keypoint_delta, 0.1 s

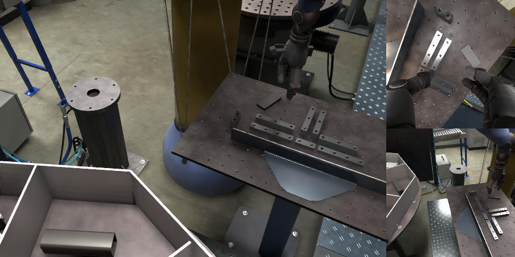R 328 770 955, 0 100 0, 0 0 100, 61, tips 0 -44 176, 15 39 178, -15 39 178. Camera 904, 1 72 70, 100 -1 0

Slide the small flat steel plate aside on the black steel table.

R489513532512500508490500491t500502500i500499500m500499500
